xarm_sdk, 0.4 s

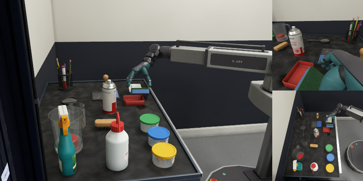R 681 -261 72, 3 65 -76, 100 -5 0, 93, tips 15 -10 122, 21 104 119, 4 105 123, -12 106 119, -28 102 98. Camera 935 989 565, -17 -91 -38, -98 18 3
arm.set_servo_cartesian([681.2, -260.6, 72.0, 179.9, -40.2, 87.3])
arm.set_gripper_position(850)
arm.move_thumb(14.7, -9.8, 122.3)
arm.move_index(21.3, 103.7, 118.9)
arm.move_middle(4.1, 105.2, 122.8)
arm.move_ring(-12.1, 105.8, 119.1)
arm.move_little(-28.0, 101.5, 98.4)

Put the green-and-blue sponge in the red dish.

arm.set_servo_cartesian([682.0, -240.6, 43.8, 180.2, -40.7, 87.1])
arm.move_thumb(15.0, -10.7, 122.4)
arm.move_index(21.3, 103.7, 119.2)
arm.move_middle(4.1, 105.7, 123.0)
arm.move_ring(-12.1, 105.9, 119.1)
arm.move_little(-27.9, 101.6, 98.0)
